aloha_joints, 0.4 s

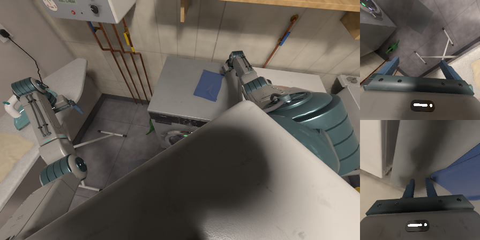R joints 32 44 35 31 -52 -23, 590 -804 31, 32 -32 -89, 21 94 -27, 28. L joints 44 0 63 0 -107 0, 725 239 147, 0 0 -100, 0 100 0, 110. Torso joints 901. Camera 111 -40 744, 40 -27 -87, -56 -83 0
[0.773, 0.001, 1.096, 0.000, -1.867, -0.001, 1.00, 0.550, 0.763, 0.614, 0.544, -0.904, -0.409, 0.25, 0.901]

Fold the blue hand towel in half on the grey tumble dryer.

[0.774, 0.001, 1.092, 0.000, -1.866, -0.001, 1.00, 0.408, 0.809, 0.922, 0.531, -1.153, 0.034, 0.25, 0.901]
